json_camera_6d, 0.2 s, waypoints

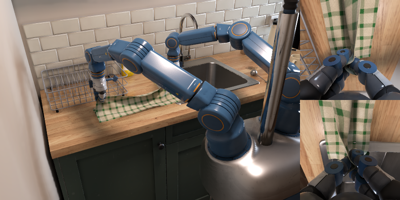R 119 -100 1434, 3 86 51, -39 -46 80, 0, tips 0 -4 116, 18 7 119, -19 5 118. L -232 -8 1300, 3 86 51, 40 46 -80, 0, tips 0 5 116, 18 -5 118, -16 -8 120. Camera 1604, -5 -88 -48
{"right": {"position": [0.119, -0.100, 1.434], "rotation": [-0.919, 0.224, -0.325, -0.394, -0.458, 0.797], "gripper": 0.000, "thumb": [0.000, -0.004, 0.116], "index": [0.018, 0.007, 0.119], "middle": [-0.019, 0.005, 0.118]}, "left": {"position": [-0.232, -0.008, 1.300], "rotation": [0.917, -0.225, 0.328, 0.397, 0.458, -0.796], "gripper": 0.000, "thumb": [0.000, 0.005, 0.116], "index": [0.018, -0.005, 0.118], "middle": [-0.016, -0.008, 0.120]}}

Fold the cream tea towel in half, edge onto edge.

{"right": {"position": [0.115, -0.091, 1.450], "rotation": [-0.919, 0.226, -0.324, -0.394, -0.458, 0.797], "gripper": 0.000, "thumb": [0.000, 0.010, 0.104], "index": [0.016, -0.007, 0.111], "middle": [-0.015, -0.006, 0.112]}, "left": {"position": [-0.236, -0.002, 1.321], "rotation": [0.917, -0.226, 0.327, 0.397, 0.472, -0.787], "gripper": 0.000, "thumb": [0.000, -0.010, 0.104], "index": [0.016, 0.005, 0.112], "middle": [-0.015, 0.006, 0.112]}}
